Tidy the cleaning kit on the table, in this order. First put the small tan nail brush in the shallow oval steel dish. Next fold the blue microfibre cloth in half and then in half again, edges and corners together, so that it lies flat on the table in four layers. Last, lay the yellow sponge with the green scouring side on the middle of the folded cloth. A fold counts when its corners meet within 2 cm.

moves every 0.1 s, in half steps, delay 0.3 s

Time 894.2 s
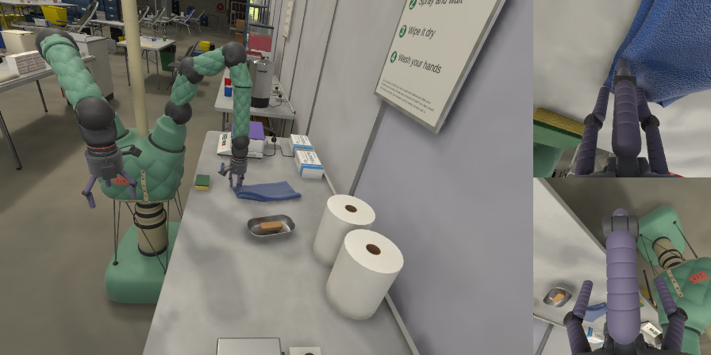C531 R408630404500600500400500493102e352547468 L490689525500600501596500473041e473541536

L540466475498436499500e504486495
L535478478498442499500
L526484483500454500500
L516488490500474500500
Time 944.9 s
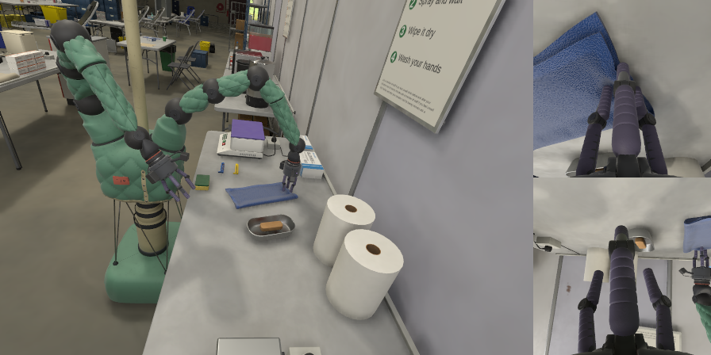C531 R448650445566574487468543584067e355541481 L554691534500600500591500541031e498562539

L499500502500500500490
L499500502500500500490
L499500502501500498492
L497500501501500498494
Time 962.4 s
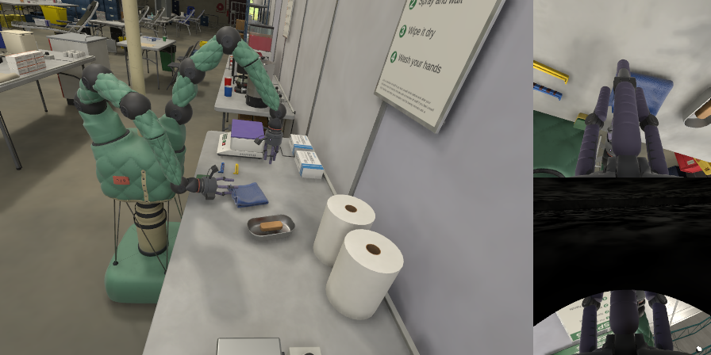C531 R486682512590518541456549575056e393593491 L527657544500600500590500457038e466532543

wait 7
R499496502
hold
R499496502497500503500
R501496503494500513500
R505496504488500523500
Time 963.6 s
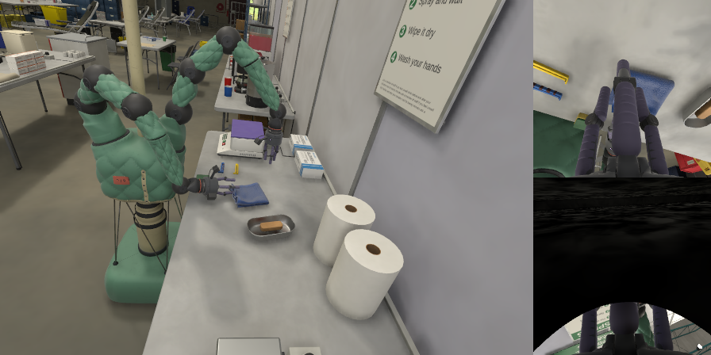C531 R487682512590517541456549575056e394593491 L527657544500600500590500457038e466532543

R508496507485500533500
R508498507483500539500
R510496508480500542500
R508498507479500546500
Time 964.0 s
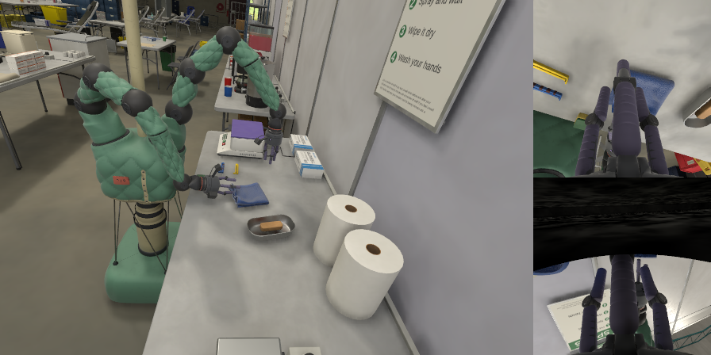C531 R488682512586532539450547572056e394587493 L527657544500600500590500457038e466532543

R508500507479500546500
R508500507481500546500
R508502507481500544500
R507500504484502537500
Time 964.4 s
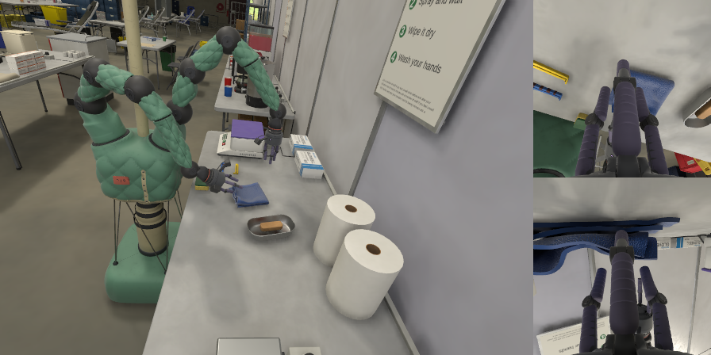C531 R490683513576555535439542567056e396576499 L527657544500600500590500457038e466532543

R504498501488502523500
hold
hold
hold
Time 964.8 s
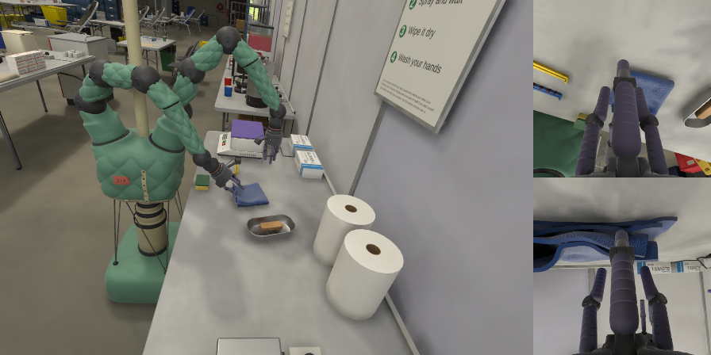C531 R492683514562573528431534564056e400569504 L527657544500600500590500457038e466532543

hold
R497498503500500500460
R497498501500500500460
R497498501500500500460
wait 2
R497496501499500497460
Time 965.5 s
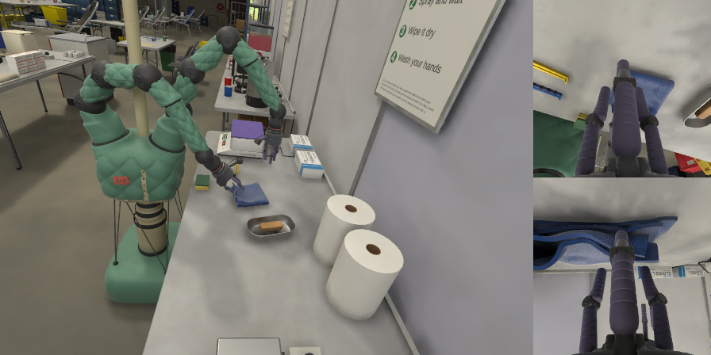C531 R492683514561575527431533564056e401569505 L527657544500600500590500457038e466532543

R497496503499500497463
hold
R499496504500500500500
R499496502
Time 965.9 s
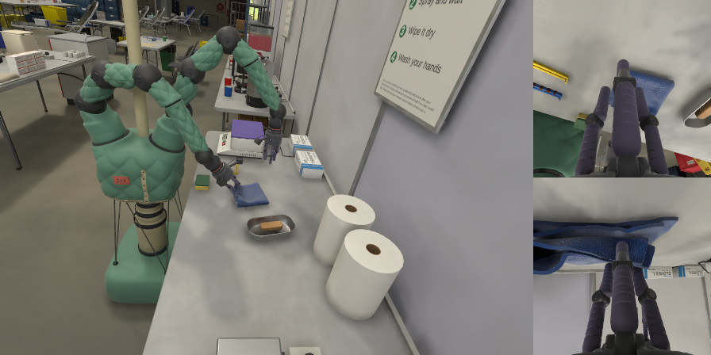C531 R492683514561574527431534564016e400569505 L527657544500600500590500457038e466532543

hold
hold
R490500505504500495500
R485502508506500489500
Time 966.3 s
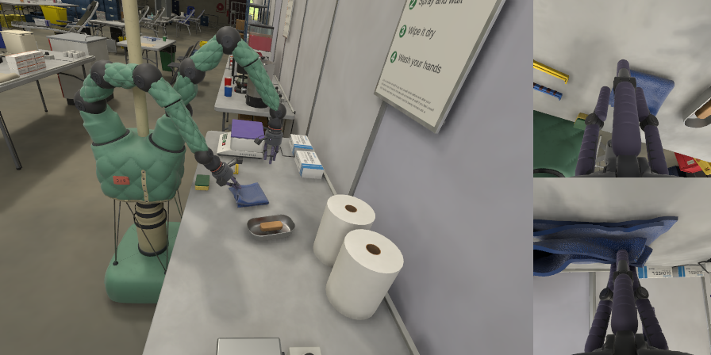C531 R492683514561574527431534564007e400569505 L527657544500600500590500457038e466532543

R479504512508500484500
R479504512508500482500
R479504512508500482500
R480506510506500481500
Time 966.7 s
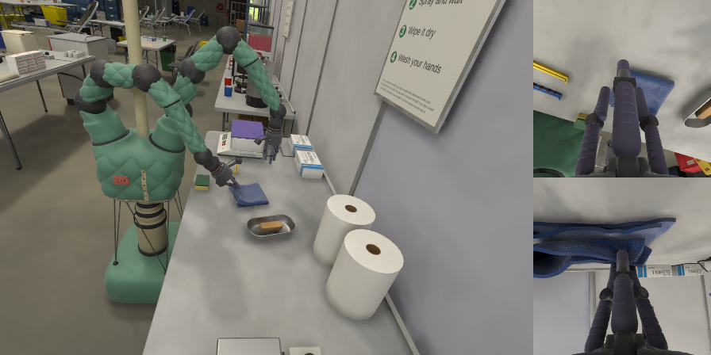C531 R490684515564572529432535565007e399570504 L527657544500600500590500457038e466532543

R482506509506500483500
R484504510504500487500e499516491 Le504502499
R489502507
R494500504501500496500
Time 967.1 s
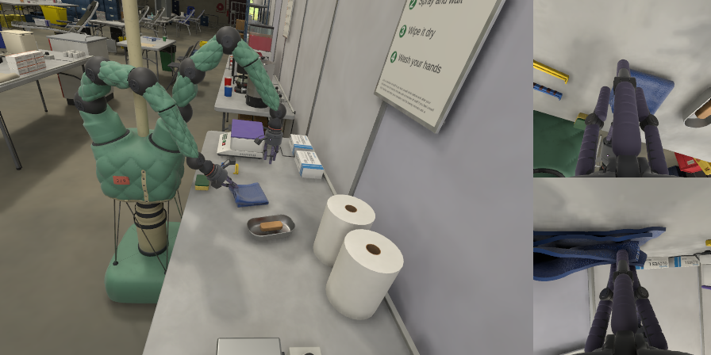C531 R487685516571563532436539566007e395574503 L527657544500600500590500457038e466532543

hold
R497496501
hold
hold
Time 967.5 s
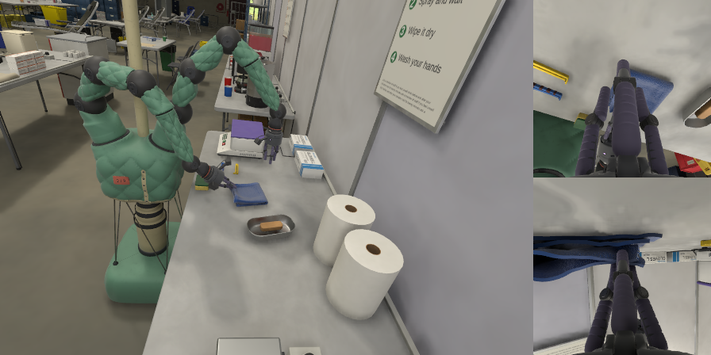C531 R486686517574559533438541567007e396575502 L527657544500600500590500457038e466532543

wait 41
L485504499500518500508
L469514498500538500500
L451524496500562500500
L441530495502578501500
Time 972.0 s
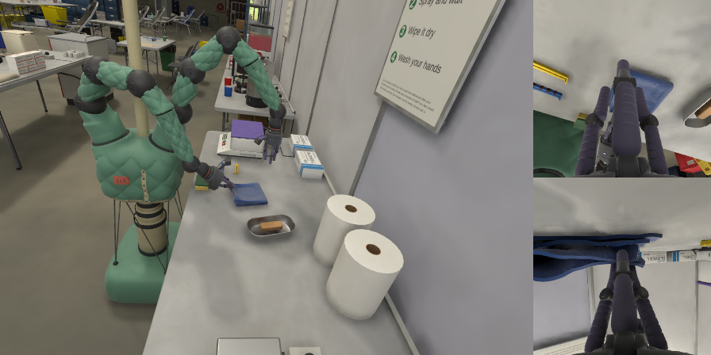C531 R486686517574559533438541567007e395575502 L526657543500600500588500453038e466532543

L434536495501586503500
L432536495501590503500
L430538494499590502500
L430536494500590500500
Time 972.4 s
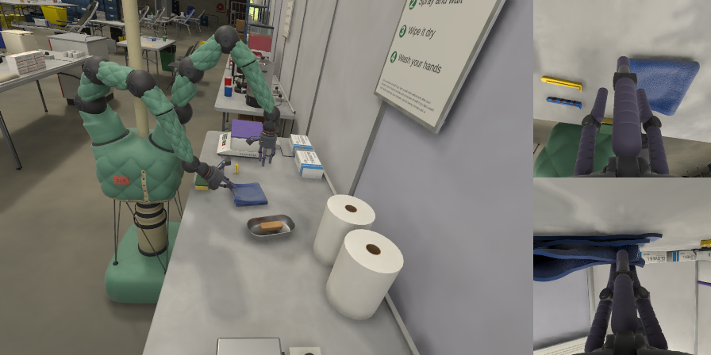C531 R486686517574559533438541567007e395575502 L516663542499600501559501419046e464531543

L430536494500590500500
L432536495500590500500
L432536495501590503500
L432536495501590503500
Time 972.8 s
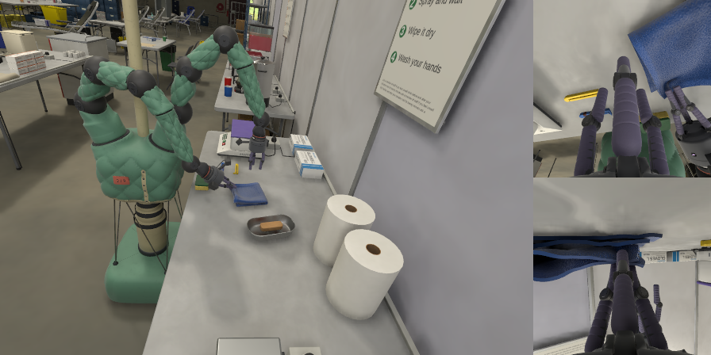C531 R486686517574559533438541567007e396575502 L506669541499600501516501401046e463532543

L430536494501588503500
L432538495499586502500
L440546489500574500500
L452554484500556500500
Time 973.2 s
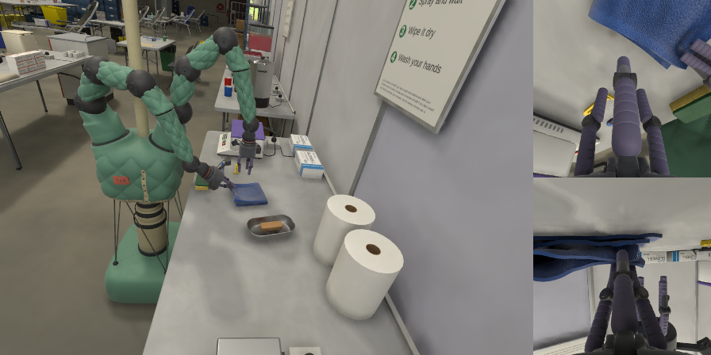C531 R486686517574559533438541567007e396575502 L495676540499600502463502407046e464533542

L468558481500532500500
L484552484
L493542489500504500500
L497530495
